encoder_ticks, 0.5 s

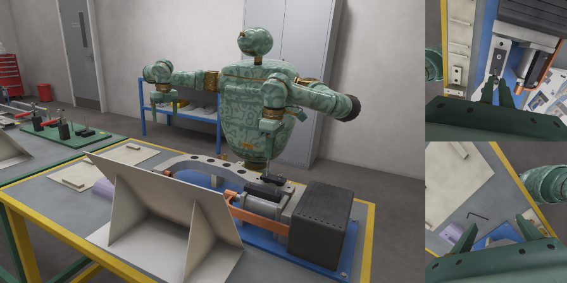R joints 110 66 -85 120 144 -125 38, 418 -301 207, 0 0 -100, -87 50 0, 84. L joints 98 37 -73 87 137 -134 5, 552 214 197, 1 0 -100, 100 -6 1, 12. Torso joints 282. Base. Camera 1356 419 545, -83 -43 -36, -46 89 2
3295,2800,1084,3409,3691,627,2486,84,3160,2465,1219,3033,3603,527,2108,12,282,0,0,2048

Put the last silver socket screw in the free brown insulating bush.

3295,2800,1084,3409,3691,627,2486,84,3097,2472,1235,3052,3531,568,2080,0,282,0,0,2048
